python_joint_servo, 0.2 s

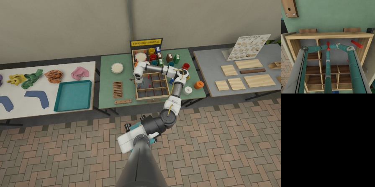R joints 78 56 -85 104 -101 87 -81, 480 -229 92, 2 -3 -100, 63 -78 3, 7, tips 0 -8 198, 9 5 199, -10 6 199. Torso joints 383. Base. Camera 46 -34 1082, 32 -16 -93, -44 -90 0
arm.servo_j([1.356, 0.976, -1.480, 1.820, -1.762, 1.514, -1.407])
arm.gripper.move(0.007)
arm.move_thumb(0.000, -0.008, 0.198)
arm.move_index(0.009, 0.005, 0.199)
arm.move_middle(-0.010, 0.006, 0.199)
torso.move(0.383)
base.move(0.000, 0.000, 0.000)

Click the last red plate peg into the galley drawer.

arm.servo_j([1.347, 0.974, -1.484, 1.815, -1.769, 1.504, -1.409])
arm.gripper.move(0.003)
arm.move_thumb(0.000, 0.004, 0.194)
arm.move_index(-0.010, -0.004, 0.191)
arm.move_middle(0.008, -0.004, 0.191)
